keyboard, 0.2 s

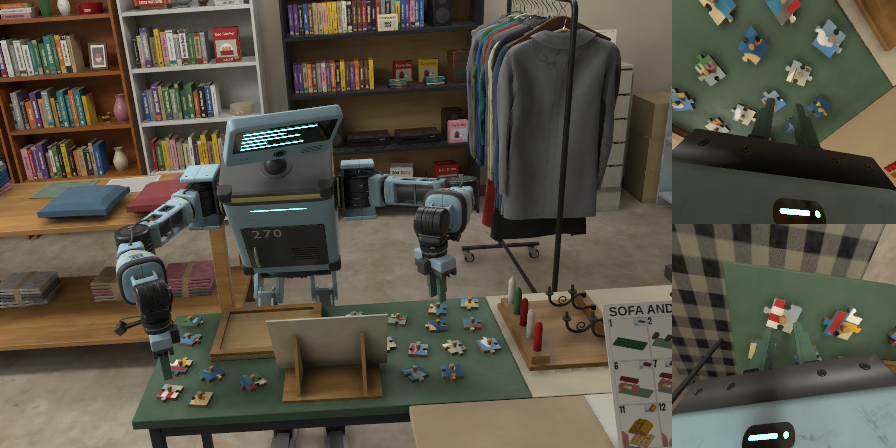R -472 893 1311, 0 100 1, -36 -1 93, 26. L 211 802 1452, 6 100 3, 49 0 -87, 26. Base. Camera 962, -2 38 93, 100 6 0

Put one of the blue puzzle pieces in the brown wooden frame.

L> a3 f8 s13 q15
